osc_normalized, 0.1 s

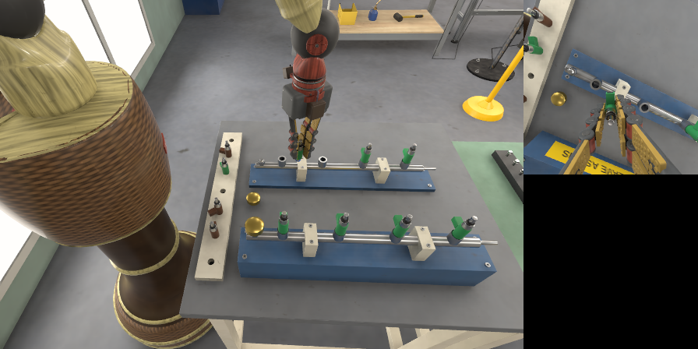R 522 -180 130, -2 0 -100, 99 12 -2, 17. Base. Camera 286 -631 631, 19 62 -76, 95 -32 -2

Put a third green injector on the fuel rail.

[0.109, -0.016, -0.004, 0.000, -0.005, -0.195, 1.00, 0.000, 0.000, 0.000]
